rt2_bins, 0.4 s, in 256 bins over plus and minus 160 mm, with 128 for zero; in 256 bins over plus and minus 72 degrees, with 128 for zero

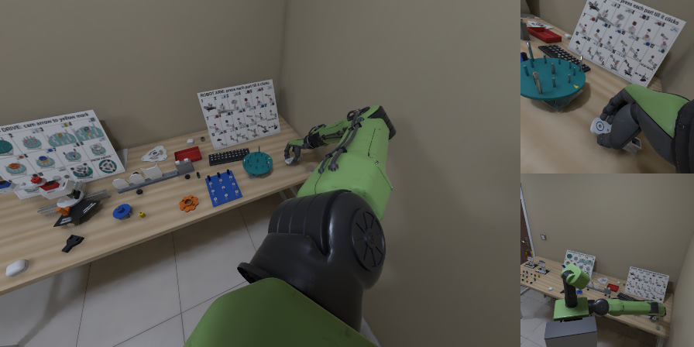R 296 -678 43, 10 22 -97, 89 -45 -1, 25, tips 14 22 125, 25 61 126, 7 63 126, -10 42 56. Base. Head -58 50. Camera 91 -66 673, 34 -54 -77, -85 -53 0

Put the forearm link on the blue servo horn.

0 150 142 163 132 124 151 229 129 128 128 128 128 128 128 127 128 128 129 127 128 128 128 128 128
